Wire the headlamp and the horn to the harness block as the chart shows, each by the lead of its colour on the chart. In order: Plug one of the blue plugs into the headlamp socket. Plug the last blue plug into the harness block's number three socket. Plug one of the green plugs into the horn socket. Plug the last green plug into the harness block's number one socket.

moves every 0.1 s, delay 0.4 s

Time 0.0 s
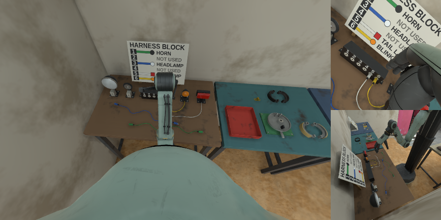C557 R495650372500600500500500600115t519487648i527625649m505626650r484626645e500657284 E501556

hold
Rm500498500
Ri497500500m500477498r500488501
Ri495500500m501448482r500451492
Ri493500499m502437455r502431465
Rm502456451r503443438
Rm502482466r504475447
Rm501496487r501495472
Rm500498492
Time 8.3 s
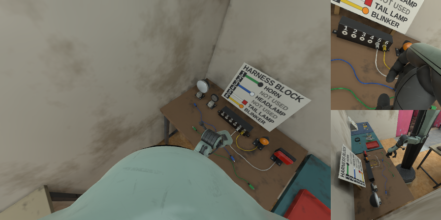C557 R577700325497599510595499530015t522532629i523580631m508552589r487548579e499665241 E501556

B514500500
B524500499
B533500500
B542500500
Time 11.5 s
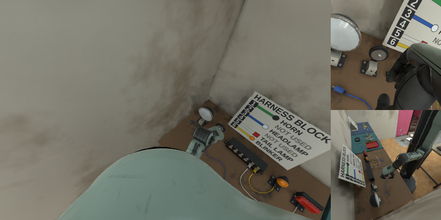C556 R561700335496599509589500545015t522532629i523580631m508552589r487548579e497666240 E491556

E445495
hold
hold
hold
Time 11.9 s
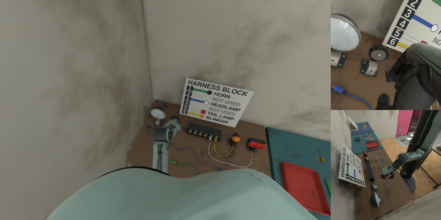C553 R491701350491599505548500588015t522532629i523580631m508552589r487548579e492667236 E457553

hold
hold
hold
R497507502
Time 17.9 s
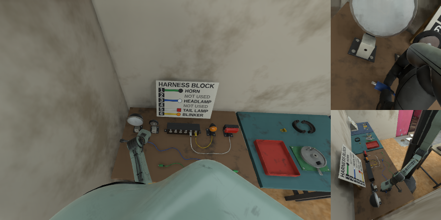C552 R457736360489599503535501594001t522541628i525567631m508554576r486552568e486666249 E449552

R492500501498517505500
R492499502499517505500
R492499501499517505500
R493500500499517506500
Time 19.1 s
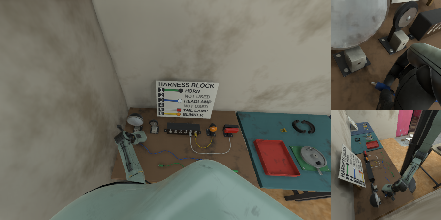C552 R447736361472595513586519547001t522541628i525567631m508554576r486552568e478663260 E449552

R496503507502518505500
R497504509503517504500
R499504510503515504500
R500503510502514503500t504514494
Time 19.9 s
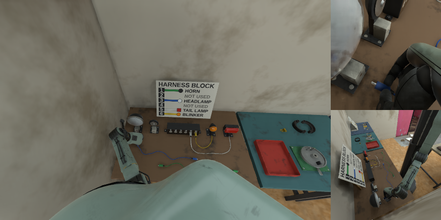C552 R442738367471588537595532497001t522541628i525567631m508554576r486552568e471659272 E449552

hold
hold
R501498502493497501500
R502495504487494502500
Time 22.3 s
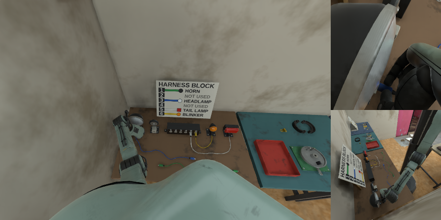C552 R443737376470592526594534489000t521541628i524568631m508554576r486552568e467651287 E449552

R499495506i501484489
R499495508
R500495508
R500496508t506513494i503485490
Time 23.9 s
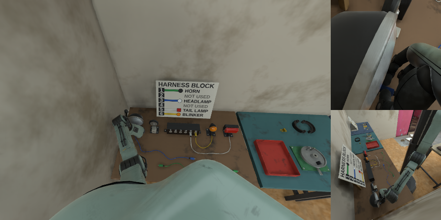C552 R443735376470592527593534488002t523541628i529570632m508554576r486552568e467651286 E449552

R503491479505502499500t499495500i496507499m500500507r501499506
R503490477507503499500m500500507r501499506
R502492482506502499500t500501499i497500500m500499506r500499505
R501495489504501500500r500499504
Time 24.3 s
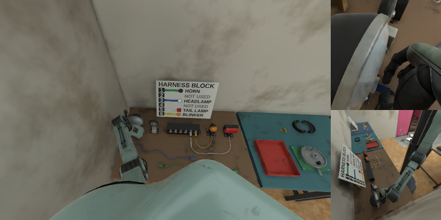C552 R443733373470591528593534489010t523535629i528576631m508553579r486550570e469655279 E449552

R500498495502501500500
Rm500500501
hold
hold
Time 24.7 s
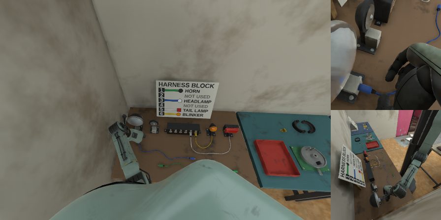C552 R444729366472589537593534489015t522532629i524580631m508553588r486549578e473660269 E449552

R507500498499503499500
R515499495498506498500
R526499490497510497500
R535499486496514496500
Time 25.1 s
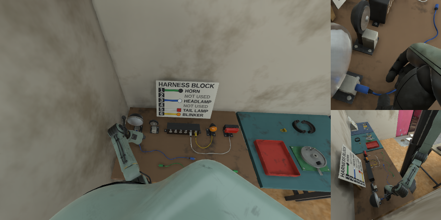C552 R444729364473588538593534488015t522533629i523580631m508553589r487549579e473660268 E449552

R538499485494516496500
R539499485494516496500
R539499486494517496500
R539500485493517496500
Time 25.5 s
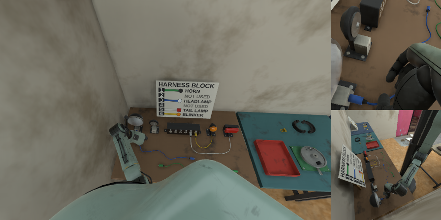C552 R454728361480590538592530476015t522533629i523580631m508553589r487549579e475661267 E449552

R540500485493516497500
R542499485493516498500
R543499485493515498500
R544500485494514498500
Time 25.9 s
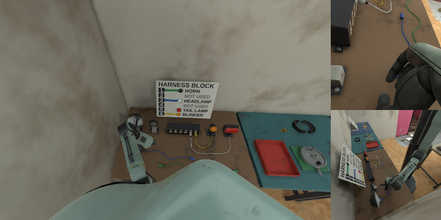C552 R471728355494594533585522452015t522533629i523580631m508553589r487549579e479661268 E449552

R546503484494514498500
R548505483494513499500
R549506483495512499500
R549507482495511499500
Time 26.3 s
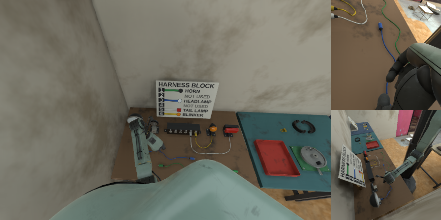C552 R490728348503597524572514432015t522533629i523580631m508553589r487549579e484662269 E449552

R549507481495510499500
R549507481496510499500
R546507483496510500500
R541506485496509500500
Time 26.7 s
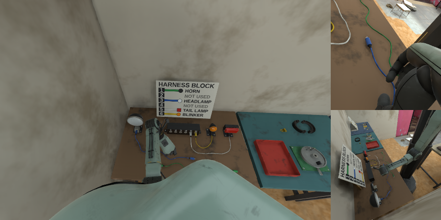C552 R512730340508599515557508418015t522533629i523580631m508553589r487549579e491662270 E449552

R529504490497506499500
R517502494498503499500
R507500497
hold
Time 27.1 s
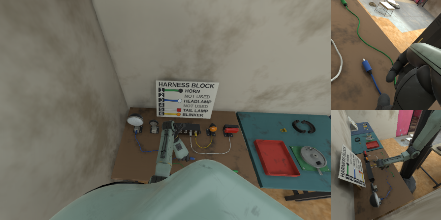C552 R533734332508599507544502410015t522533629i523580631m508553589r487549579e497661271 E449552

hold
hold
R501502500500503499500
R502504500501507498500
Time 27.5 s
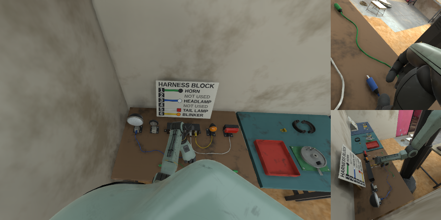C552 R540734329509600504540500408015t522533629i523580631m508553589r487549579e499660272 E449552

R504507500501511497500
R506510499501514496500
R506511499501515496500
R506511499501514496500
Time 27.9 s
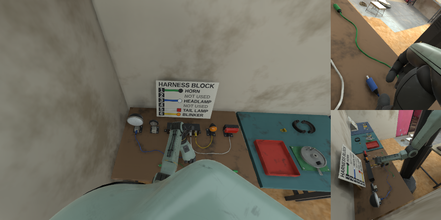C552 R540735329510599504538500408015t522533629i523580631m508553589r487549579e499660272 E449552

R505512500501511498500
R504512500500508499500
R504509500500505500500
R502506500
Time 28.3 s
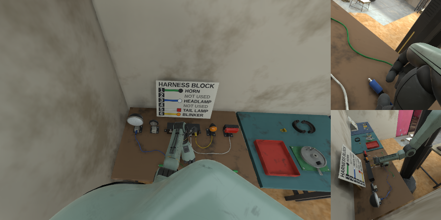C552 R543739329517598503516500401015t522533629i523580631m508553589r487549579e503657279 E449552

R501502500500501500500
hold
hold
Rt500501500i500498500
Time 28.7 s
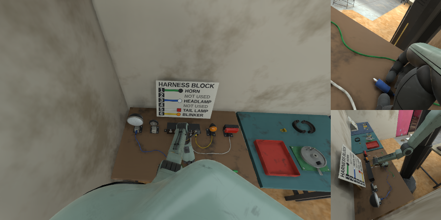C552 R545744329519598501505500400014t522533629i523580631m508553590r487549579e505654284 E449552

Rt500504500i500495500
hold
Rt500504500i500495500
R499501500i501495500
Ri501495500
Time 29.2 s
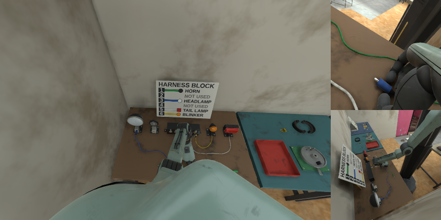C552 R545744329519598501505500400013t522533628i523579630m508553589r487549579e505654284 E449552

R500501500t500502500i501495500
Rt500502500i500495500
Rt500501500i500498499
Rt501507497i501494496m500500497r500500497
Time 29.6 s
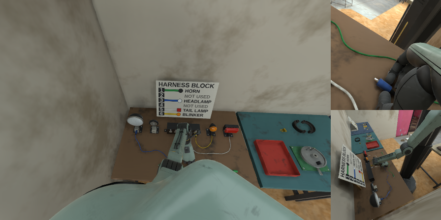C552 R545744329519598501505500400005t522538628i524572630m508553589r487549579e505654284 E449552

Rt502512494i503489493m500500496r500500496
Rt502513494i503488493
Rt502514495i502487494m500500496r500500497
R500499500t502510497i500491496m500500496r500500497
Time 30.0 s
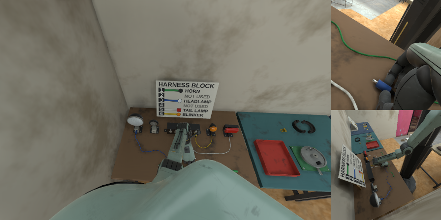C552 R545744329519598501505500400003t522539628i524569630m508553589r487549579e505654285 E449552

R500498500t502505499i499495498m500500496r500500497
R500496500500498500500m500500496r500501497
R500493500500496500500m500500496r500501497
R500491499500494500500m500500497r500501497
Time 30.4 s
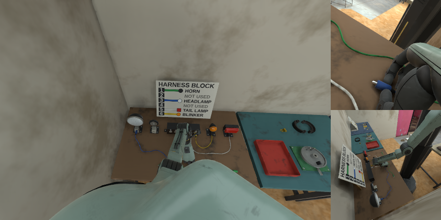C552 R545744329519598501505500400001t522541627i526568630m508553584r487549574e505654284 E449552

R500490500500492500500m500501497r500501497
R500490499500491500500
R500490499500492500500
R500493499500494500500t501507497i501494497m500500499r500501499
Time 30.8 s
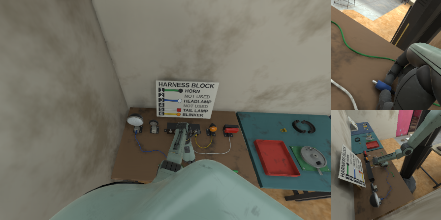C552 R545742329519598502509500400002t522540628i525568630m508553579r487550570e504656281 E449552

R500496500500496500500t501506497
R500498500
R500499500500499499500
hold
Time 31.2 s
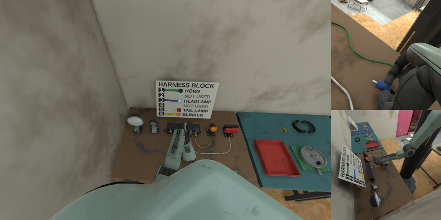C552 R545738329518598504521500402002t522540628i525568630m508554576r487550568e502659276 E449552

hold
hold
R498500503500497500500
R496499506501494499500
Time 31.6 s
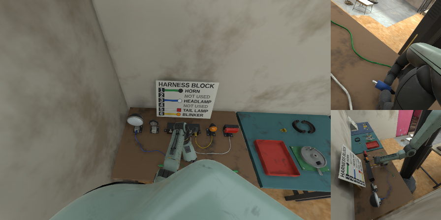C552 R545737329518598505524500403002t522540628i525568630m508554576r487551567e501659275 E449552

R493499510501489499500
R491498513502485498500
R490498514502483498500
R491500513502482498500
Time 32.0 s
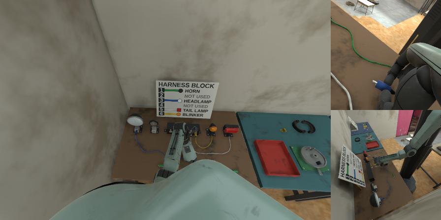C552 R544737330519598505526500404002t522540628i525568630m508554576r487551567e501659275 E449552

R492499514503482498500i501495498
R491499514503483498500t502507497i501494497
R491498515503483498500i500495498
R491499514503483499500t502506498
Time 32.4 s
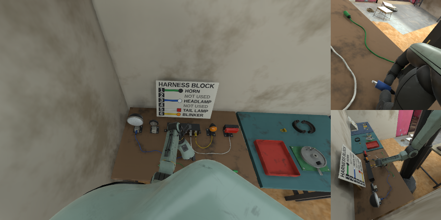C552 R540736336519597512549501413002t522540628i525568630m508554576r487551567e496661271 E449552

R491500514503482499500t502508497i501493497
R491500514503482499500t501507497i501494497
R492499514503483499500t501508497i501493497
R492498514504483499500t502509496i502492496
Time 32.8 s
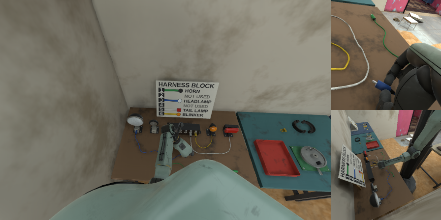C552 R536736343517596521570503429002t522540628i524568630m508554576r487551567e494663266 E449552

R492499514504483500500t502511495i502490495
R493500515503483500500t502512495i502489494
R494501517503483500500t502513494i502488493
R495502518504483500500t502514493i502487492
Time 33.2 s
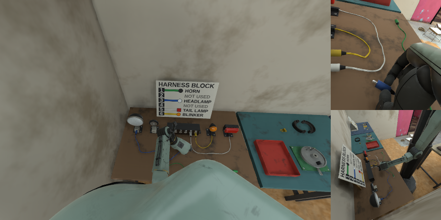C552 R532735350512595528587504450002t522540628i524568631m508554576r487551567e492664260 E449552

R497504520504485500500t503515493i503486493
R500505519503487500500
R501504515502491501500
R501503510501495501500i499485491
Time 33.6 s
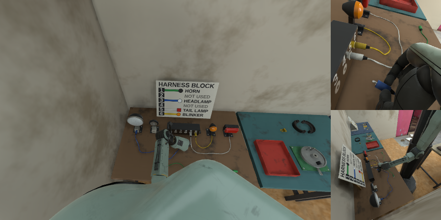C552 R529736357503594535597506475001t522541628i525568630m508554576r487551567e492665257 E449552

R500501505t503513494i498487492
Rt503509496i497491495r500501499
Rt503506497i497493496
Ri498493496
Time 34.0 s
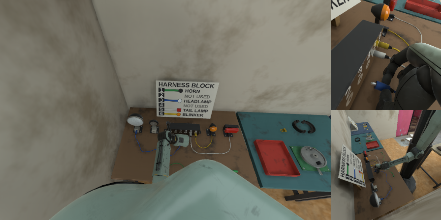C552 R528737364496593538599507492000t522541628i530567631m508554576r487551567e493665258 E449552

Rr500500501
Rt502508497i501494497
hold
R500499500499500500500
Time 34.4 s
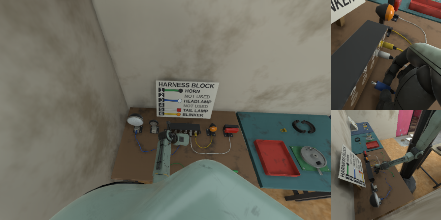C552 R528738365496593538600507493001t523540628i526568631m508554576r487552566e493665259 E449552

R500497502494499500500
R500495505489498501500
R500494506486498501500t501508497i501492496
R500495506487498501500t501509496i501492495
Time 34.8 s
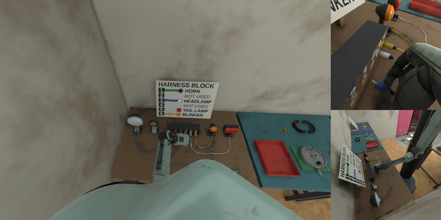C552 R528738365496593538600507493002t523540628i525568631m508554576r487552567e493665259 E449552

R500497505492499501500t501510496i501491495
R500499504t502511496i502490495
R500500504
R500500505500499500500
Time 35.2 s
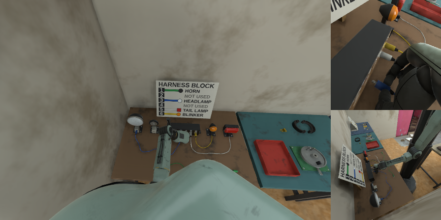C552 R528736366495597522600507495002t523540628i525568631m508554576r487552567e494662269 E449552

R501499507500497500500i501490494
R501499508501496500500
R501498510501500500500t503511495i502488493
R501498511500504500500t503513494i503487493
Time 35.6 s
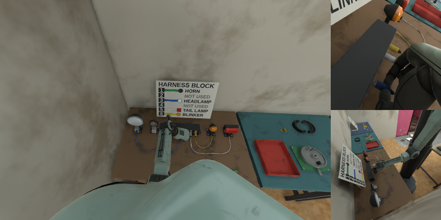C552 R528736368494598517600507495001t523541628i525568631m508554576r487552567e494661272 E449552

R500499511500504499500t503514493i503486492
R499499510500503499500t504515493i502485491
hold
hold
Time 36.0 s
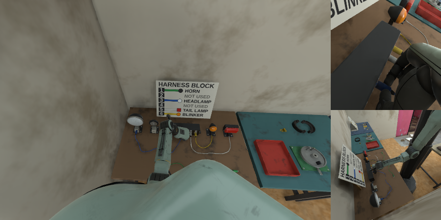C552 R528736371493598517600507497000t522541628i525568631m508554576r487552567e494660274 E449552

R500500504
hold
hold
hold
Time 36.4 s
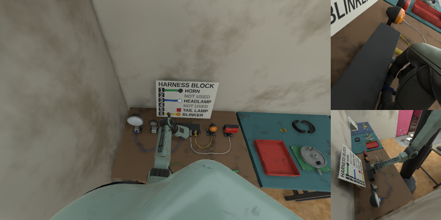C552 R528735372495598517599506492000t521541628i524568631m508554576r487552567e494659277 E449552

R500499504
R499498504
hold
R500499505
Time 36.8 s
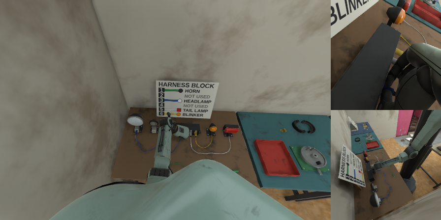C552 R529735373495598517600506492000t521541628i524567631m508554576r487552567e494659278 E449552

R500499506
hold
hold
R499499504t503508497i501492496
